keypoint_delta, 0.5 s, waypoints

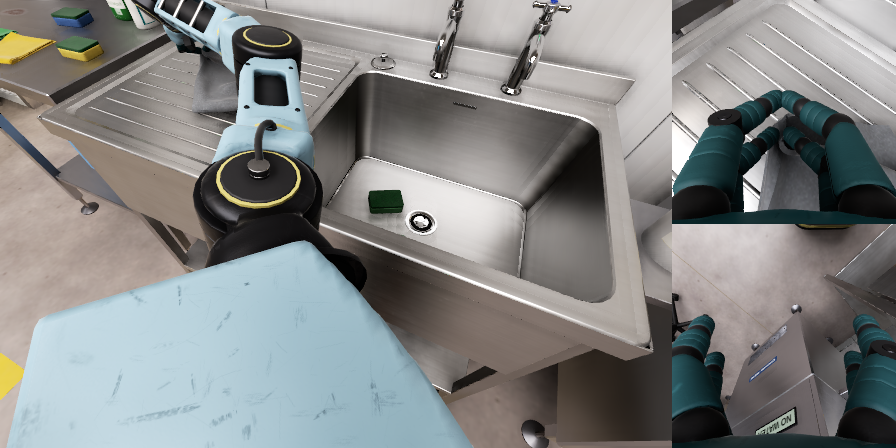R 428 267 -177, 0 100 0, -34 0 94, 112, tips 19 -66 131, 19 66 131, -19 66 131, -19 -66 131. L -338 327 807, -10 64 77, 97 -11 22, 0, tips 19 4 132, 19 -7 133, -19 -11 131, -19 6 132. Camera 1301, 0 80 59, 100 0 0

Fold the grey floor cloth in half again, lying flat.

Rt500500500i500500500m500500500r500500500 L496509501500501501500501501t500484492i500526485m500521489r500478487
